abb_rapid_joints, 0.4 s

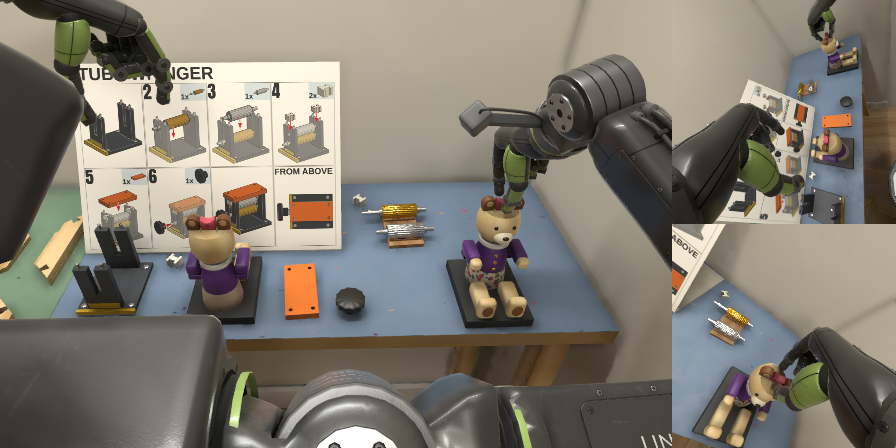R joints 130 92 -106 112 82 -76 20, 422 -450 166, 5 -3 -100, 100 -1 5, 10, tips 15 29 124, 15 64 125, 6 43 74, -10 40 66, -21 39 59. L joints 136 31 -94 100 121 -66 18, 389 1 321, 0 0 -100, -57 82 0, 43, tips 15 -7 124, 15 -86 125, 6 -43 74, -10 -41 65, -21 -39 60. Torso joints 283. Camera -109 -205 546, 78 -3 -62, -4 -100 0
T_ROB_R: MoveAbsJ [130.4,92.3,-106.4,112.2,81.8,-75.8,20.4], vmax, fine, tool0;
T_ROB_R: g_MoveTo 9.5;
T_ROB_R: Set_thumb [15.1,29.3,124.1];
T_ROB_R: Set_index [15.3,64.4,125.1];
T_ROB_R: Set_middle [6.2,43.3,73.9];
T_ROB_R: Set_ring [-9.7,40.2,65.9];
T_ROB_R: Set_little [-21.2,39.5,59.0];
T_ROB_L: MoveAbsJ [135.9,30.7,-94.5,99.6,121.4,-65.9,18.0], vmax, fine, tool0;
T_ROB_L: g_MoveTo 42.7;
T_ROB_L: Set_thumb [15.0,-7.2,124.3];
T_ROB_L: Set_index [15.0,-86.4,125.4];
T_ROB_L: Set_middle [6.2,-43.3,74.2];
T_ROB_L: Set_ring [-9.7,-40.7,65.4];
T_ROB_L: Set_little [-21.4,-38.8,59.6];
Set_torso [283.2];

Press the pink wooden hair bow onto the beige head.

T_ROB_R: MoveAbsJ [131.3,90.8,-104.4,110.7,83.3,-78.4,20.0], vmax, fine, tool0;
T_ROB_R: g_MoveTo 11.0;
T_ROB_R: Set_thumb [15.1,28.3,124.1];
T_ROB_R: Set_index [15.3,65.4,125.1];
T_ROB_R: Set_middle [6.1,43.6,73.8];
T_ROB_R: Set_little [-20.8,38.7,59.7];
T_ROB_L: g_MoveTo 42.9;
T_ROB_L: Set_thumb [15.0,-6.6,124.3];
T_ROB_L: Set_index [15.0,-87.0,125.4];
T_ROB_L: Set_middle [6.2,-43.6,73.9];
T_ROB_L: Set_ring [-9.8,-40.7,65.5];
T_ROB_L: Set_little [-21.0,-39.3,59.2];
